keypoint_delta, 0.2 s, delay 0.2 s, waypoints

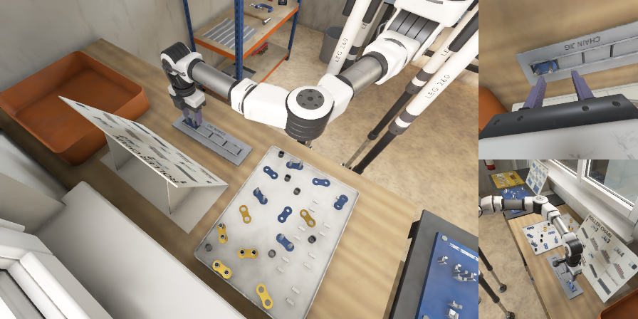R -159 591 522, 0 100 0, 81 0 -59, 51. Base. Camera 1473, 0 86 51, 100 0 0

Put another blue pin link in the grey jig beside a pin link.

R563497414495500503503500498 B500500500
